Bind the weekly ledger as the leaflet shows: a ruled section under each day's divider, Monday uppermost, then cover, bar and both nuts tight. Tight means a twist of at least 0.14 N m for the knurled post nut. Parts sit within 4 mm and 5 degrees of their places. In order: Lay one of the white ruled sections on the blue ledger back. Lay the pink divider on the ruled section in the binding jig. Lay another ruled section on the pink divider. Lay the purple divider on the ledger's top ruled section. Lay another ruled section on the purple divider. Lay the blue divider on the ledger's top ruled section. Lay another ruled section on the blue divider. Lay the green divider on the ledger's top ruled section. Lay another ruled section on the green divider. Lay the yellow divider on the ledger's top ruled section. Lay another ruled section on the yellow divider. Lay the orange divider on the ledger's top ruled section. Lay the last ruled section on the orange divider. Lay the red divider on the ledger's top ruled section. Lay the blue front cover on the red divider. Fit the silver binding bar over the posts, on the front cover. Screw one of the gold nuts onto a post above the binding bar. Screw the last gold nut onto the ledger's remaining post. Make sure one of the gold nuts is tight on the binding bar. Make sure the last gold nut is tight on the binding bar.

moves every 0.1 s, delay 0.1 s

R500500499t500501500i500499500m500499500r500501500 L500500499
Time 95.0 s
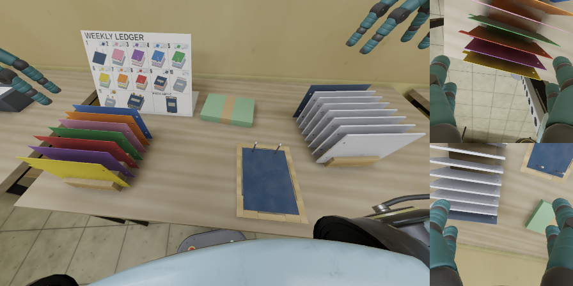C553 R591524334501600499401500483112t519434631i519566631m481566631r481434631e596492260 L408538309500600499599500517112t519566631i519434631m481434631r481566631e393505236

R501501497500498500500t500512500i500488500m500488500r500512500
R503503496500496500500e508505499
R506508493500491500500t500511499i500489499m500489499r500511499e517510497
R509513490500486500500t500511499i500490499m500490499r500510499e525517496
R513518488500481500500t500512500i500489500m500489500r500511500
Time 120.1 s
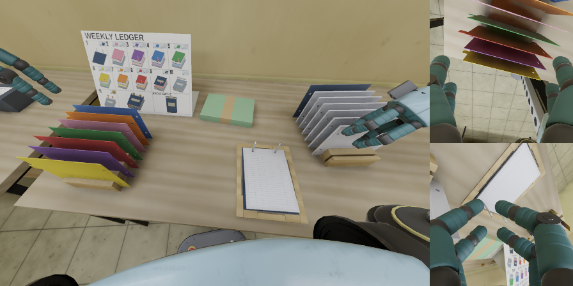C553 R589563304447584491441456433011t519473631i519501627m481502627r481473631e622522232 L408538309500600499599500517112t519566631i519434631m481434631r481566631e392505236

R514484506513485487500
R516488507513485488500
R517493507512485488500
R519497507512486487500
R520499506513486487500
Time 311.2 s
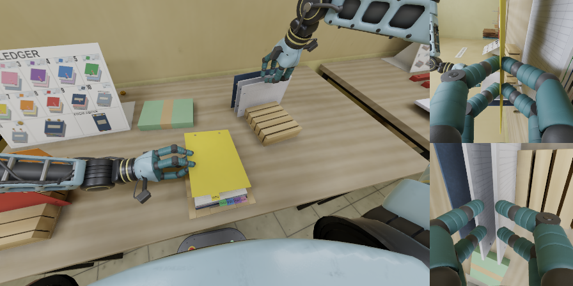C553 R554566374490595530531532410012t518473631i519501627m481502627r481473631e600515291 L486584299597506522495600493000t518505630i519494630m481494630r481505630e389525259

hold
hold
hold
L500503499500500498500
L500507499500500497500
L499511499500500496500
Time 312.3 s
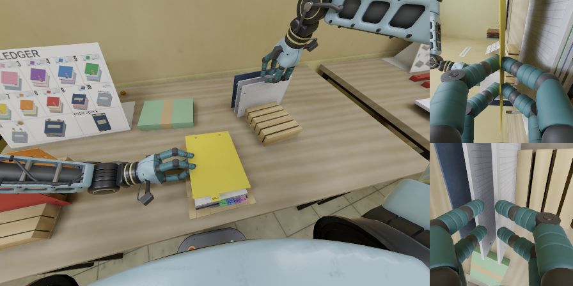C553 R554566373490595530531532410012t518473631i519501627m481502627r481473631e600515291 L486588299597501522500600493000t518505630i519494630m481494630r481505630e389530263

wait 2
L499499500501500499500
hold
L500500500
L500502499
L500504499
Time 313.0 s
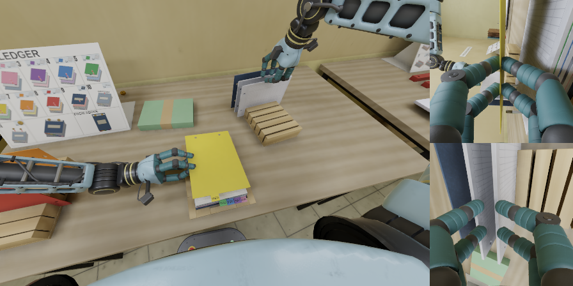C553 R554566374490595530531532410012t518473631i519501627m481502627r481473631e600515292 L486588300597501522501600493000t518505630i519494630m481494630r481505630e389531263

L499505499e503502505
L499505499i500534474m500533475
L500504499
L500503499
hold
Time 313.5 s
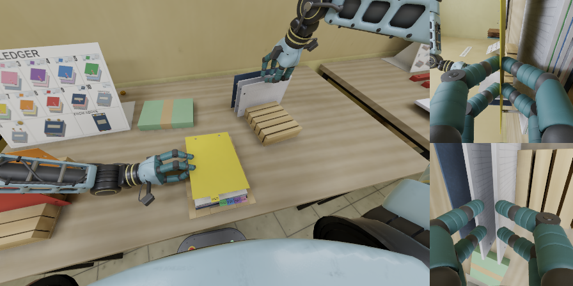C553 R554566374490595530531532410012t518473631i519501627m481502627r481473631e600515292 L486590300597500523501600493000t518505630i519494630m481494630r481505630e390531264

L500501499
hold
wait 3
L500499499499500501500
L500499499498500501500
L500498499496500502500
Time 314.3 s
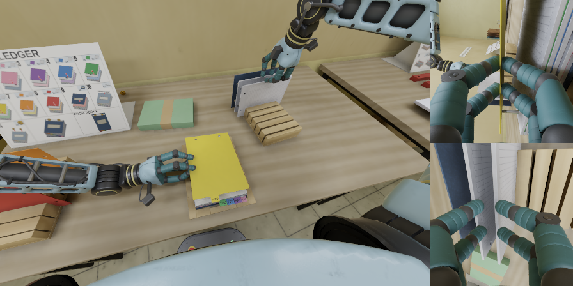C553 R554566374490595530531532410012t518473631i519501627m481502627r481473631e600515292 L486591300597501523500600493000t518505630i519494630m481494630r481505630e390531264

L500498499496500502500
L500498499496500502500
L501498499496500502500
L501498499496500502500
L501498499496500502500
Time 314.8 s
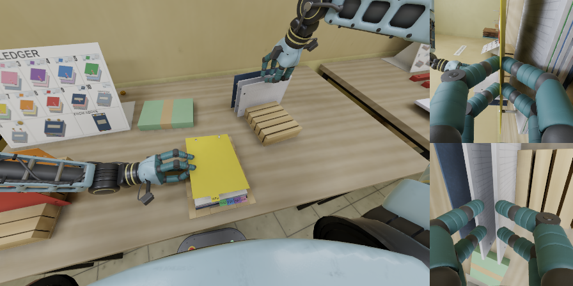C553 R554566374490595530531532410012t518473631i519501627m481502627r481473631e600515292 L486590300597505522498599488000t518505630i519494630m481494630r481505630e390528264

hold
L500499499
hold
hold
L500499499499501503500t500485492i500527482m500526482r500476485
L500499498499501505500t500495498i500510495m500510495r500491496
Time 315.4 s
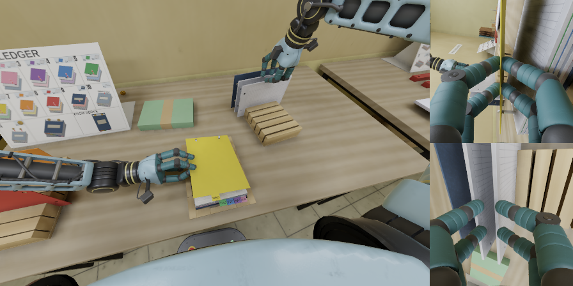C553 R554566374490595530531532410012t518473631i519501627m481502627r481473631e600515292 L486590300597507522496599485000t518505630i519494630m481494630r481505630e391527264

L500498497498501509500t500501500i500499500m500499500r500501500e502486494
L500498496498501512500t500503500i500497500m500497500r500503500e500485490
L500498496497501514500t500504500i500495500m500496500r500505500e499483487
L500498496497502515500t500506500i500494500m500495500r500507500e501483487
L499498496497502515500t500506500m500495500r500505501e504481488
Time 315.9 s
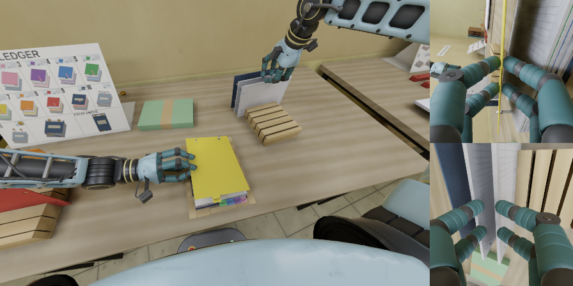C553 R554567373490595530531532410012t518473631i519501627m481502627r481473631e600515292 L486590299596521520482597482004t518510631i519490631m481490631r481509630e391521260

L499498495497503515500m500497500e507479490
L498498495497503515500e509477492
L498499494497503514500t500499500
L498499493498503512500e512479495
L497499491499504509500
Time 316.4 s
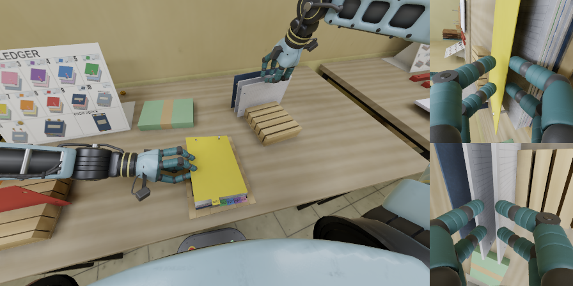C553 R554567374490595530531532410012t518473631i519501627m481502627r481473631e600515292 L486590297590541515463590479013t518515631i519486631m481486631r481514631e394512256

L496499491499504507500e509486495
L495499491499505506500
L493499491499505505500e506489496
L491499491500506504500
L489500493500507503500e504493496
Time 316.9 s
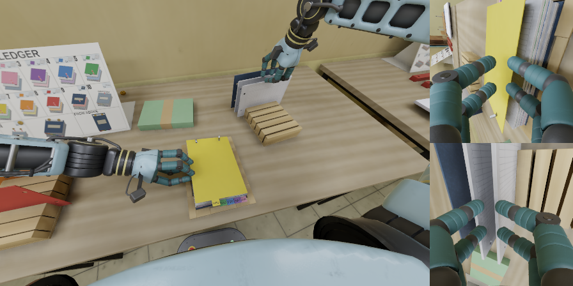C553 R554566374490595530531532410012t518473631i519501627m481502627r481473631e600515292 L484590294586549510453586480012t518514631i519486631m481486631r481514631e397507254

L486500494500508502500
L487500495500507502500e503496498
L489500496500506502500
L493500497
Le499501500
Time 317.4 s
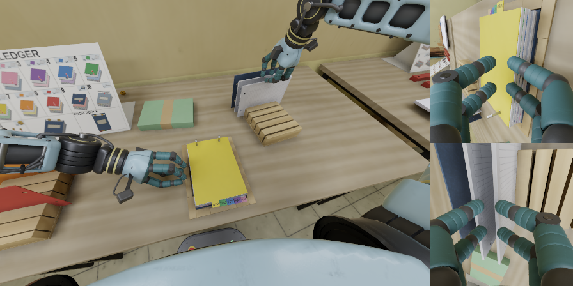C553 R554566374490595530531532410012t518473631i519501627m481502627r481473631e600515292 L479590292586552502449585485012t518514631i519486631m481486631r481514631e398505252

hold
hold
hold
hold
L499496500501502501500t500498499i500504499m500503499r500496499
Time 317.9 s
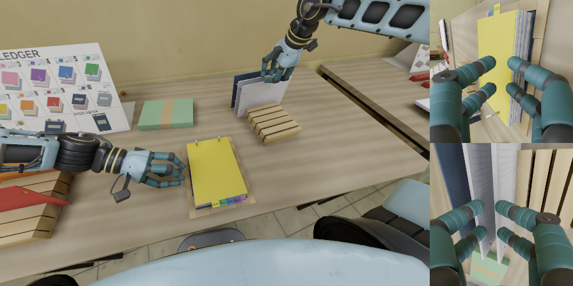C553 R554566374490595530531532410012t518473631i519501627m481502627r481473631e600515292 L478590292585552501448584485012t518514631i519486631m481486631r481514631e397505252

L498491501502504502500t500492497i500514494m500513495r500486494e504494497
L495483503505508505500t500497499i500505498m500505498r500494498e508488492
L493476505507512507500t500491497i500514494m500514494r500486494e509486489
L491470506508515509500t500501501i500499501m500500501r500500501e511484487
L490467507509517510500t500495498i500508497m500509496r500491496e511485488
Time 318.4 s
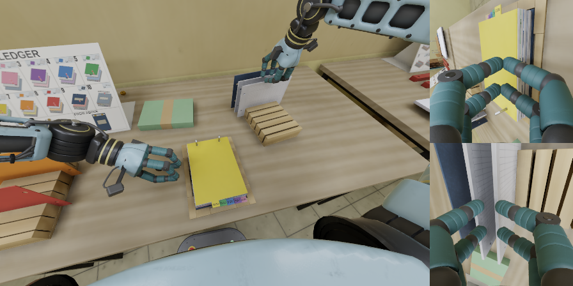C553 R554566374490595530531532410012t518473631i519501627m481502627r481473631e600515292 L476583293581558495442581497000t518508629i519495628m481493629r481506629e400501249

L490466508510518511500t500503502i500493503m500495502r500506502e509488489
L489466509510518511500r500506502e507491492
L487467509510518511500m500496502e503495494
L483469507510518511500e500498495
L476474504510518511500m500499501e492504494
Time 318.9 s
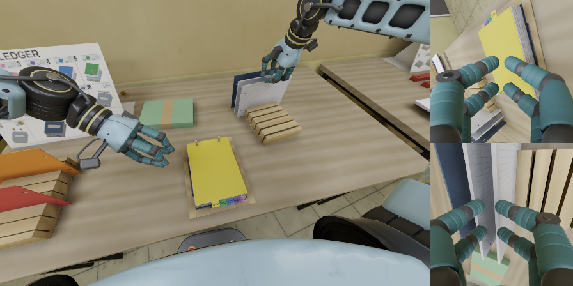C553 R554567374490595530531532410012t518473631i519501627m481502627r481473631e600515292 L471571297569571485433570523006t518511631i519489631m481489631r481511631e403497244

L469478502510518510500e488508493
L462483501510518510500
L457485500510518511500
L455486500510518511500
L455486499510518511500
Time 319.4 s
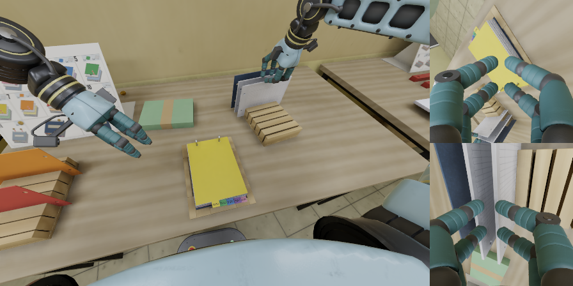C553 R554567374490595530531532410012t518473631i519501627m481502627r481473631e600515292 L456564298554582481432556549007t518511631i519489631m481488631r481511631e399499240

L456487499509519511500
L455487499509519512500
L455487499510519512500
L456487499510518512500
L456486498510518511500
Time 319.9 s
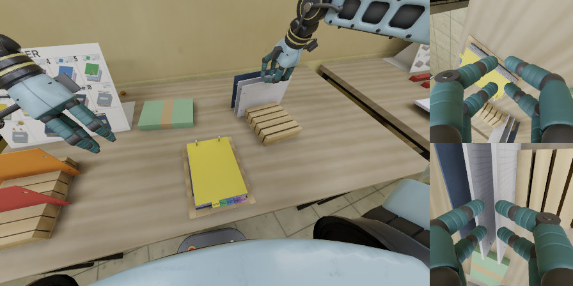C553 R554567374490595530531532410012t518473631i519501627m481502627r481473631e600515292 L438558298536591482440538571007t518511631i519489631m481488631r481511631e397499235

L456486498510518511500
L456487499509519511500
L454488499509518512500
L451491497508517511500
L447495495508515510500
